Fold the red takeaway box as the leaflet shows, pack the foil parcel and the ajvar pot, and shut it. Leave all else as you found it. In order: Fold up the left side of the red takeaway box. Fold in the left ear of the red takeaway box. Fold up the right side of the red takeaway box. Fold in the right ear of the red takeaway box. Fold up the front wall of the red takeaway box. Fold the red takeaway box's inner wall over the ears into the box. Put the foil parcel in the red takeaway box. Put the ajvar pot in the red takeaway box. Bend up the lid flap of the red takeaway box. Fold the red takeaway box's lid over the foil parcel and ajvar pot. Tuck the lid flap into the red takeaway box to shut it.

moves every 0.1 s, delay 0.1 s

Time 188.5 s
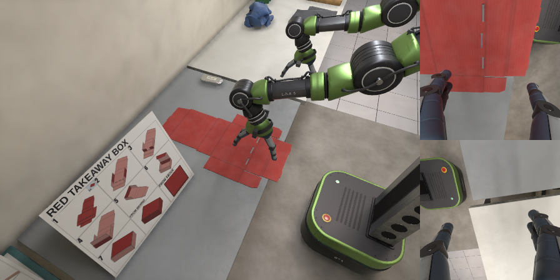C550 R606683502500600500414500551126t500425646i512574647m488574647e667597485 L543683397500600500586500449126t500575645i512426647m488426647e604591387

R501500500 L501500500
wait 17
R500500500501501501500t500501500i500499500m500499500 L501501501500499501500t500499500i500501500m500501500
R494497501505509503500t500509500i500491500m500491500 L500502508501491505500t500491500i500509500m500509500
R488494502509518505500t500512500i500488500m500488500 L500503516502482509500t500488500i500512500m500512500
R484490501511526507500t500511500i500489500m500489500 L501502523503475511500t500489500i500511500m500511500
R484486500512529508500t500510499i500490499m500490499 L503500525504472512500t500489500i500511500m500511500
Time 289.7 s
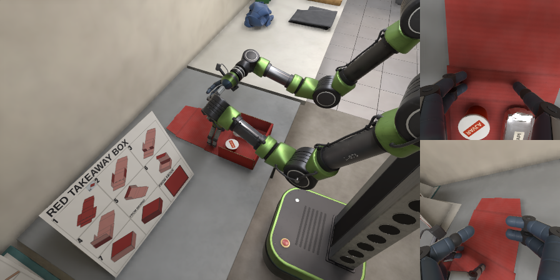C550 R499681465423560481507538592047t500467630i512532630m488531630e620665455 L510706432490599503547502588079t500549645i512452647m488453647e574664363

R490511509505509488500
R492511511505509488500 Lm500498501
R493511513504508488500 Lm500498501
R492512515503509488500 L501517499
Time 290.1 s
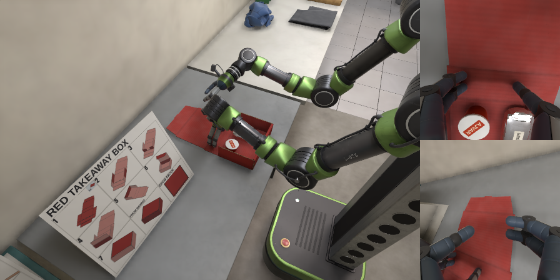C550 R497684468430570492521532593047t500467630i512532630m488532630e617664454 L510706432490599503547502588079t500549646i512452647m488453647e574664363

R481512520499511491500 L502507499t500507500m500497501
R467511526494514495500 L501495499
R457510530490517498500 L494486501
R454509531489518499500 L486480503t500503499i500501500m500499500
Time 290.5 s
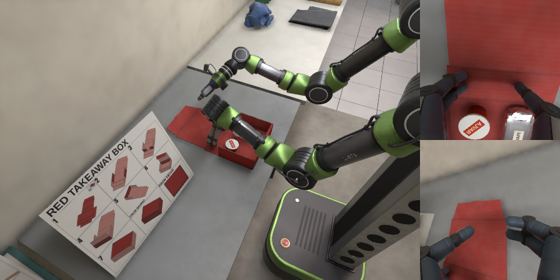C550 R490688475436577498535531588047t500467630i512532630m488532630e612661456 L510706432491600503548502588085t500554646i512452647m488451647e574664363

R458510528491520499500 L476480505t500487500i500508500m500510499
R462514523494521498500 L469487506t500473498i500518499m500520498
R468521518498521496500 L464492508t500497500i500498500m500499499
R474526514500519495500 L464495508
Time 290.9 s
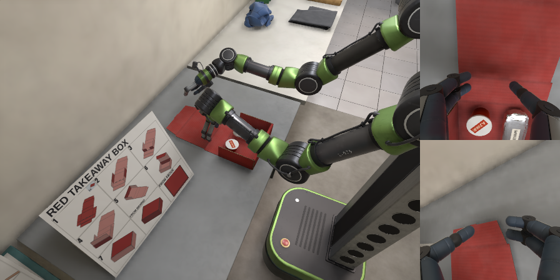C550 R476691484438578504553539575047t500467630i512532630m488532630e601654461 L502700434490599503548502588058t500538645i512463646m488463646e569661366

R484532507501514496500 L474497506m500489500
R493534500
R499527497
L500500500
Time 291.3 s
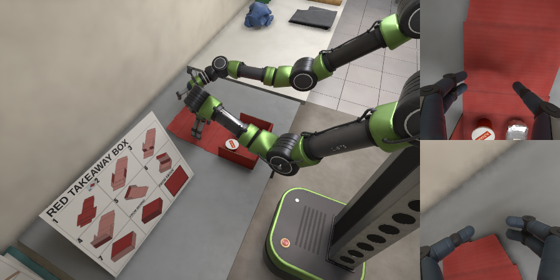C550 R471701486443581513565536567047t500467630i512532630m488532630e594649461 L494699435490600503548502588079t500549646i512452647m488453646e561656369

R501506499
hold
hold
hold
R509500495499494497500 L516504496
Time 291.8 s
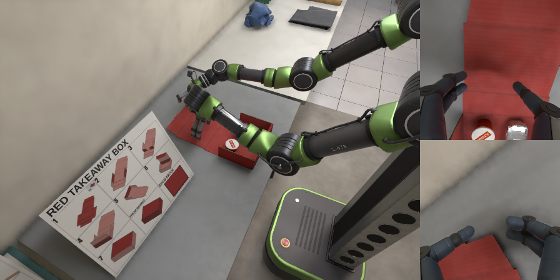C550 R471703486443581514566536566047t500467630i512532630m488532630e594648460 L494698435490599503548502588080t500549646i512452647m488452646e561656369

R517501490499488493500 L531508492
R523501487499484490500 L544512488
R526502486499482489500 L546514488
R527502486498481489500 L534519491
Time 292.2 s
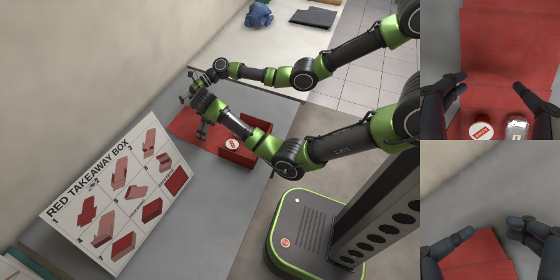C550 R474703483446584508561532572047t500467630i512532630m488532630e595649461 L501700434490599503548502588080t500549646i512452647m488452646e567660366

R527502486498480488500 L519524494
R526501486498480488500 L507525498
R525502487498482488500 L503524499
R518507490499487492500 L502520499
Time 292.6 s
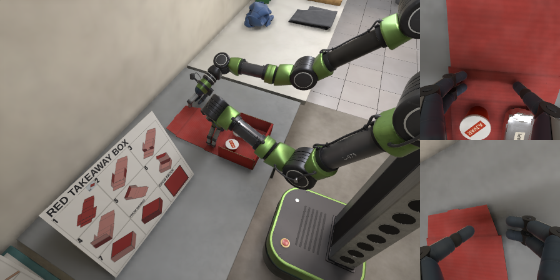C550 R483704479457590496548527584047t500467630i512532630m488532630e595648463 L510706432490599503548502588079t500549645i512452647m488452646e574664362

R509514493
R502516496
R499513498 L501519498m500501502
R498508498 Lt500502501m500502502
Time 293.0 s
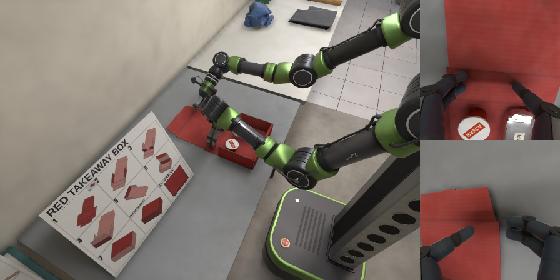C550 R488707476464593491540525588047t500467630i512532630m488532630e593647463 L510706432490599504548501588079t500548645i512452647m488451645e574664362

R497504497 Lm500502503
R496503494 Lt500503501
R495503493
R495503492m500501501 Lm500502503
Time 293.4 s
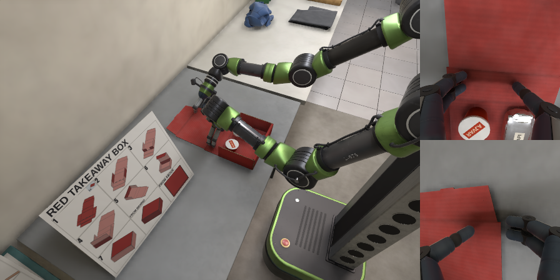C550 R488708475464593491540524588047t500467630i512532630m488532630e593646463 L510706432490599504548501588079t500548645i512452647m488451646e574664363

R495503493499499500500 Lm500503503
R497499494495498504500
R498496495491496508500 Lt500503501
R500493497488495512500m500499501 Lt500504501
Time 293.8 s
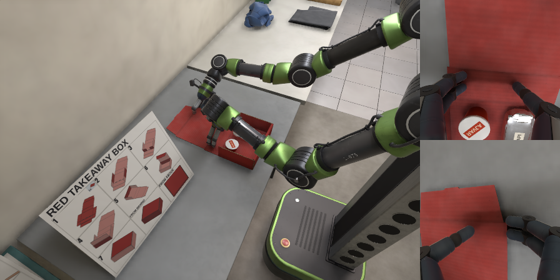C550 R486707473463592489539526588048t500467630i512532630m488533630e592646463 L510706432490599503548502588079t500548645i512452647m488451646e574664363

R501490498486494514500
R503488499485493515500m500496500
R503485499485493515500m500494500
R505480498488494512500m500493499 Lt500505501
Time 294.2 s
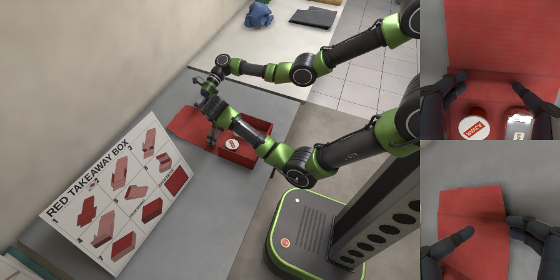C550 R487704472452584475529542586050t500467630i512532630m488537632e594647466 L510706432490599503548502588079t500548645i512452647m488451647e574664363

R506473496493496509500m500492499
R510469493499498510500m500491498
R514467490504499513500m500491498 Lm500503501
R515471488506500515500m500490498 Lt500506501
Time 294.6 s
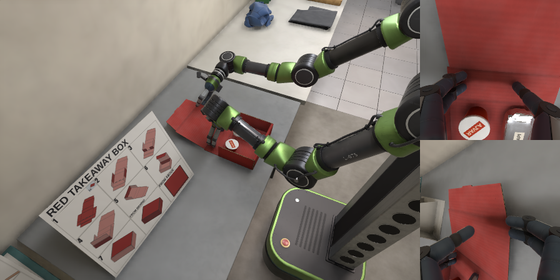C550 R489696471444575465519553583050t500467630i512532630m488536632e598650467 L510706432490599503548502588079t500548646i512452647m488451647e574664363

R515477488507500515500m500489498 Lm500503501
R514482489506500514500
R513485489506499514500m500488497
R513487489506499513500m500488497 Lt500506500m500503502
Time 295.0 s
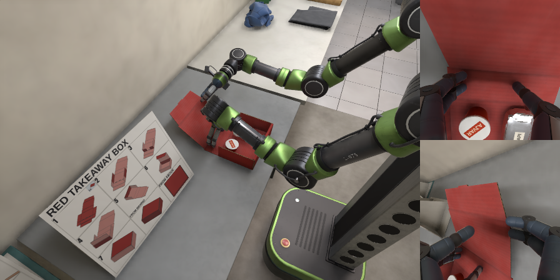C550 R494687469433568471511548587050t500467630i512532630m488536631e609659461 L510706432490599504548501588079t500548646i512452647m488452646e574664363

R513488489506499513500m500487497
R513490489506500512500m500487497
R513491489505500511500
R509494490503500508500i500501501m500487496
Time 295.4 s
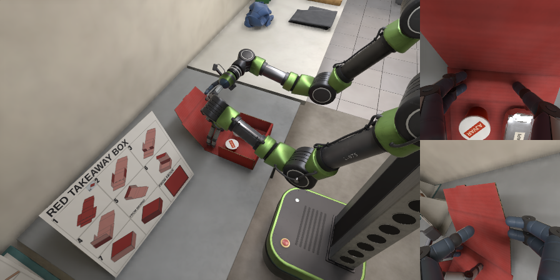C550 R498682467424560475504542590049t500467630i512532630m488535631e617664457 L510706432490599504547502588079t500548646i512452647m488452646e574664363

Rm500487496 Lt500507500
hold
Rm500487497
Lm500504502
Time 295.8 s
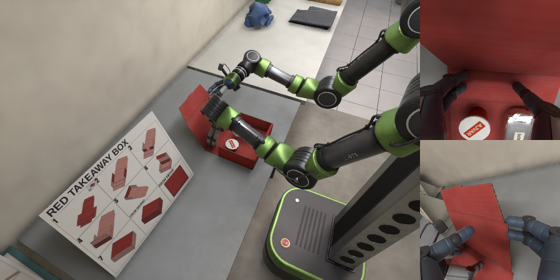C550 R501680465420555477501539592048t500467630i512532631m488533630e621666455 L510706432490599504547502588079t500548646i512452647m488452647e574664363

hold
R495503497500501498500m500487498
R492506498502504495500
R488508499503507491500 Lm500504501
R486510500504509489500 Lt500508500
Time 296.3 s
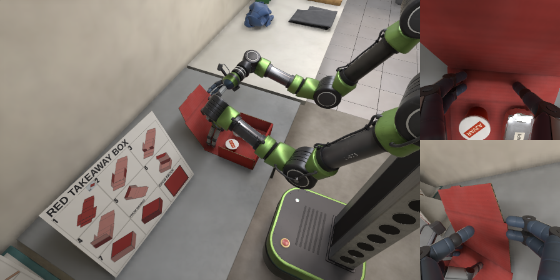C550 R500681466421558480504538592048t500467630i512533631m488532630e621666455 L510706432490599503547502588079t500549646i512452647m488452647e574664363

R487511502504509488500i500499500
R488511505504509488500
R490511508504509488500m500488498 L502520499499500500500
R492511510504508488500
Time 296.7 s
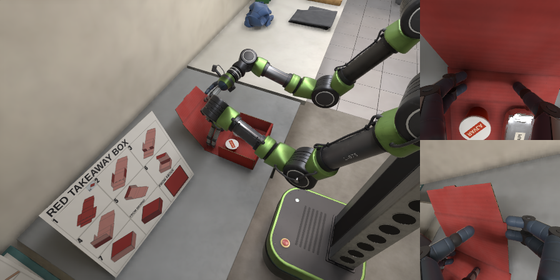C550 R497684468428568490518532593047t500467630i512532631m488530630e618665454 L509706432490599504547502588080t500549646i512452647m488452646e574664363

R485511514501510489500 L502513499m500503502
R472511521495513493500m500494499 L502502499t500507500
R460510527491516496500m500498499 L498492500m500502502
R454510531488518498500m500500499 L490484502t500504500
